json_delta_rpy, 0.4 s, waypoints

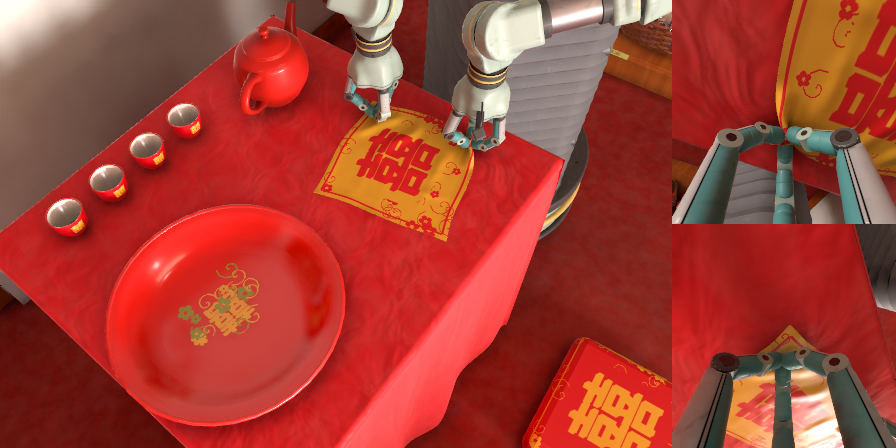R 311 -346 11, 4 1 -100, 30 95 2, 0, tips 0 -9 139, 6 1 138, -5 1 137. L 406 -191 11, 0 -4 -100, 23 -97 4, 2, tips 0 11 140, 8 -3 139, -7 -3 139. Camera 1092 -439 831, -55 -1 -83, 10 99 -7

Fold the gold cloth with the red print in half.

{"right": {"position": {"x": 5.2, "y": 2.7, "z": -2.9}, "rotation": {"roll": -0.2, "pitch": -0.3, "yaw": 0.0}, "thumb": {"thumb_x": 0.0, "thumb_y": 3.8, "thumb_z": 1.8}, "index": {"index_x": -7.0, "index_y": -2.2, "index_z": 0.9}, "middle": {"middle_x": 5.2, "middle_y": -1.5, "middle_z": 2.0}}, "left": {"position": {"x": 0.8, "y": -6.0, "z": -4.8}, "rotation": {"roll": -0.1, "pitch": -0.1, "yaw": 0.0}, "grip": 0.10, "thumb": {"thumb_x": 0.0, "thumb_y": -19.2, "thumb_z": -9.5}, "index": {"index_x": -24.2, "index_y": 12.1, "index_z": -16.9}, "middle": {"middle_x": 23.9, "middle_y": 12.0, "middle_z": -16.9}}}
